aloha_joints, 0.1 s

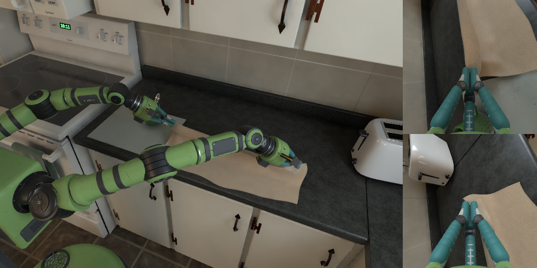R joints -50 127 3 35 -62 36 65, 522 -804 111, 39 -70 -60, -90 -17 -39, 4. L joints 101 -17 -85 52 -89 45 -22, 547 -315 110, 35 -72 -60, -91 -11 -39, 4. Torso joints 566. Camera -168 -734 774, 70 28 -66, 39 -92 2
[1.757, -0.298, -1.488, 0.899, -1.549, 0.782, -0.389, 0.04, -0.866, 2.221, 0.044, 0.605, -1.076, 0.637, 1.142, 0.04, 0.566]

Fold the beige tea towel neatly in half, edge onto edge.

[1.784, -0.288, -1.517, 0.980, -1.581, 0.795, -0.286, 0.01, -0.887, 2.202, 0.073, 0.579, -1.051, 0.657, 1.094, 0.01, 0.566]
